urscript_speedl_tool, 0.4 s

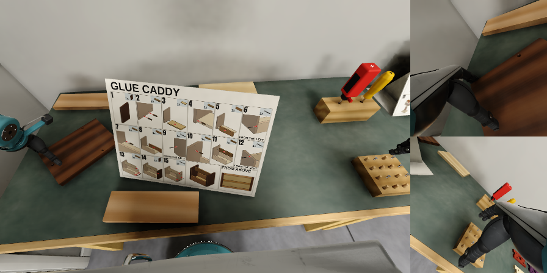R 487 389 169, 0 100 0, -9 0 100, 96, tips 15 -12 123, 21 106 124, 4 106 125. L -509 515 285, 16 98 -10, 83 -19 -52, 96, tips 16 12 123, 21 -104 125, 4 -106 125. Base. Head -5 55. Camera 1343, 0 82 57, 100 0 0

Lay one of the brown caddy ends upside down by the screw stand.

speedl(in_tool([0.000, 0.000, 0.000, 0.00, 0.00, 0.00]), a=5) # right
rq_move(0) # right
set_thumb([0.000, 0.000, 0.000]) # right
set_index([0.000, 0.000, 0.000]) # right
set_middle([0.000, 0.000, 0.000]) # right
speedl(in_tool([-0.042, 0.073, 0.014, 0.01, 0.04, -0.26]), a=5) # left
rq_move(0) # left
set_thumb([0.000, 0.000, 0.000]) # left
set_index([0.000, 0.000, 0.000]) # left
set_middle([0.000, 0.000, 0.000]) # left
set_base([0.000, 0.000, 0.000])
set_head([0.00, 0.00])
